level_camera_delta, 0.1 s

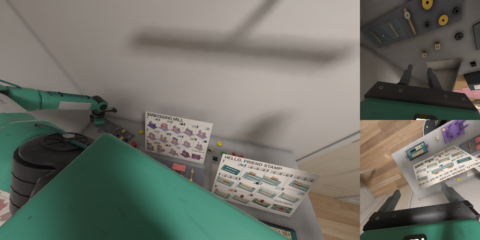R 530 330 38, 0 100 0, -88 0 48, 110. L -547 668 455, -39 90 -22, 50 0 -87, 40. Base. Head 29 52. Camera 824, 0 78 62, 100 0 0

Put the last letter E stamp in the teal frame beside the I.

R500500500 L494525494497485505500 B500500500
